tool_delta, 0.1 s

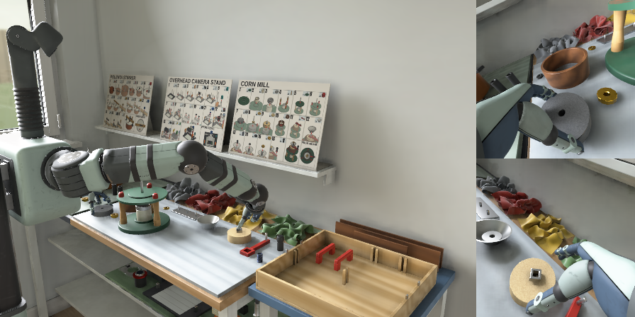R 17 579 1326, -40 89 20, 45 0 89, 81, tips 13 -10 103, 20 90 104, 6 90 105, -8 34 55. L -583 626 1601, 39 89 -23, -51 0 -86, 80, tips 12 8 104, 20 -85 105, 6 -85 105, -8 -34 55. Base. Camera 657, 0 25 97, 100 1 0

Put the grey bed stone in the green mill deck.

R500500500500500500499t500500500i500500500m500500500r500500500 L500500500500500500483t502458499i499522502m499518500r500500497 B500500500
